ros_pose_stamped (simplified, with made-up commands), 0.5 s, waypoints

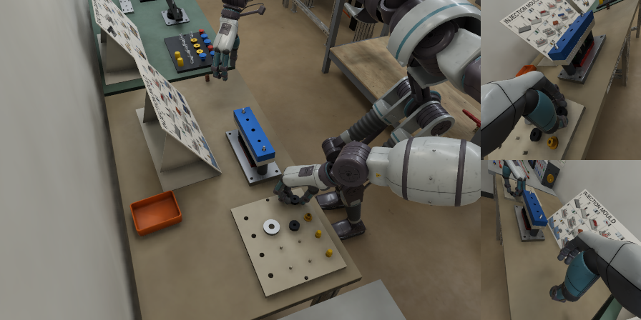R 611 -123 141, 1 0 -100, 58 82 1, 67, tips 21 14 153, 33 102 155, 9 102 154. L 492 401 36, 0 0 -100, -89 46 0, 19, tips 21 -38 153, 34 -77 155, 9 -78 154. Base. Camera 756 941 885, -12 -64 -76, -98 18 0
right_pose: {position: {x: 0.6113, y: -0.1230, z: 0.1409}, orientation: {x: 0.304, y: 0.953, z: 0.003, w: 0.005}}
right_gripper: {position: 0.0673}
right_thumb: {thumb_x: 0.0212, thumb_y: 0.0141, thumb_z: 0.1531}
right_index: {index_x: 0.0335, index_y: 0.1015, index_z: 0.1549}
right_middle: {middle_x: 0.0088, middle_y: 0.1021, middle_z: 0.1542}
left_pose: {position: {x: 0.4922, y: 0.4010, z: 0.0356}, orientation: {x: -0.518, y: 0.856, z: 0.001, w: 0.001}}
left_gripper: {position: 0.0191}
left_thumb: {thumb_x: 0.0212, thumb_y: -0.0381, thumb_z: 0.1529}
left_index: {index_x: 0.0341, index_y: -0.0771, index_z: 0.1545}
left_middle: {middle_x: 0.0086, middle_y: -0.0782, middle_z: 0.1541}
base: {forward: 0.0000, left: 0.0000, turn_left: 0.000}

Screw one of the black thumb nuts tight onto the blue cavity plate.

right_pose: {position: {x: 0.6112, y: -0.1231, z: 0.1407}, orientation: {x: 0.304, y: 0.953, z: 0.002, w: 0.005}}
right_gripper: {position: 0.0674}
right_thumb: {thumb_x: 0.0213, thumb_y: 0.0137, thumb_z: 0.1532}
right_index: {index_x: 0.0333, index_y: 0.1010, index_z: 0.1549}
right_middle: {middle_x: 0.0088, middle_y: 0.1023, middle_z: 0.1542}
left_pose: {position: {x: 0.4922, y: 0.4009, z: 0.0549}, orientation: {x: -0.518, y: 0.856, z: 0.002, w: 0.001}}
left_gripper: {position: 0.0043}
left_thumb: {thumb_x: 0.0231, thumb_y: -0.0501, thumb_z: 0.1499}
left_index: {index_x: 0.0328, index_y: -0.0705, index_z: 0.1525}
left_middle: {middle_x: 0.0086, middle_y: -0.0733, middle_z: 0.1519}
